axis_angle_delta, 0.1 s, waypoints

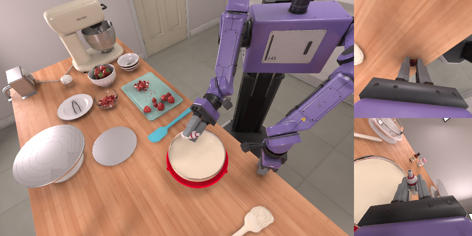R 551 -376 1077, 83 -47 -31, 0 -56 83, 25. L 568 -115 916, 6 -4 -100, -99 15 -6, 20. Camera 883 -318 1593, -61 -17 -78, -15 98 -10

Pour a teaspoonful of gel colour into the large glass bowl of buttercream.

right position: -0.1 -0.5 0.1; rotation: -0.90 0.37 0.21 2.3; gripper: 1.8
left position: -0.1 0.1 0.0; rotation: 0.47 -0.83 0.30 0.1; gripper: 4.2
